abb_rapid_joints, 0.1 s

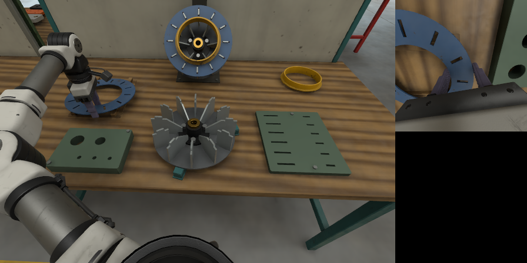R joints -48 95 85 62 87 98 80, 854 192 44, -3 0 -100, -100 7 3, 52. Torso joints 550. Base. Camera 248 -20 501, 65 -18 -74, -26 -97 0
MoveAbsJ [-48.4,95.2,85.4,62.3,87.3,98.0,80.0], vmax, fine, tool0;
g_MoveTo 51.7;
Set_torso [550.3];
Set_base [0.0,0.0,0.0];

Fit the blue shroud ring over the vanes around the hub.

MoveAbsJ [-49.6,95.8,84.5,64.1,87.2,97.1,79.3], vmax, fine, tool0;
g_MoveTo 41.5;
